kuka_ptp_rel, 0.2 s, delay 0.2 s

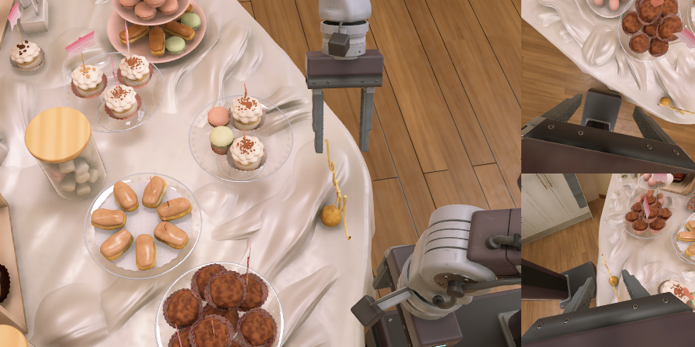R joints 39 44 93 33 69 -139, 401 -294 196, 5 60 -80, 99 -15 -5, 60. L joints -27 30 99 0 51 27, 407 8 221, 0 0 -100, 0 -100 0, 110. Torso joints 680. Camera 637 171 974, -11 -48 -87, -98 18 3

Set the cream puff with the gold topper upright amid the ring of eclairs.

R: PTP_REL {A1 0.03, A2 0.63, A3 -0.31, A4 0.36, A5 0.07, A6 -1.05}
